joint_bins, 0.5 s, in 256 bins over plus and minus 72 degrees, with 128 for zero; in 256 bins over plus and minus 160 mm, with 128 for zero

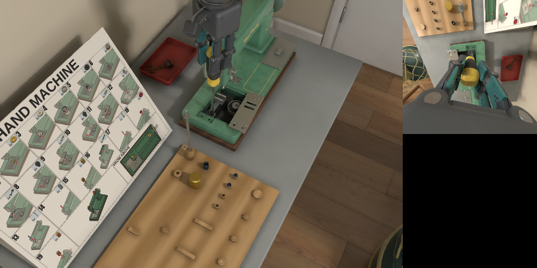R joints 119 13 58 69 125 79 -8, 887 12 228, 0 1 -100, 80 -60 0, 27. Torso joints 527. Base. Camera 727 605 840, 17 -54 -82, -96 -29 -1

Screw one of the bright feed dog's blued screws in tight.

130 127 125 128 131 126 150 0 128 128 128 128
